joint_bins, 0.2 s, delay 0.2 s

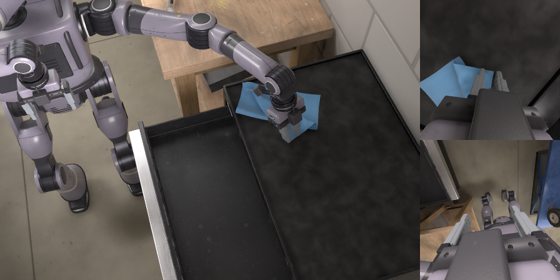R joints 125 -2 -88 80 -56 96 -95, 336 63 1140, 0 0 -100, 0 -100 0, 94. L joints 92 62 -82 38 82 -80 -4, 509 672 976, 24 14 -96, 37 -93 -4, 25. Torso joints 356. Camera 1153 313 2187, -50 10 -86, 27 96 -5

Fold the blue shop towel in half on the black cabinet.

128 128 128 128 128 128 128 255 127 128 128 127 128 129 128 50 128
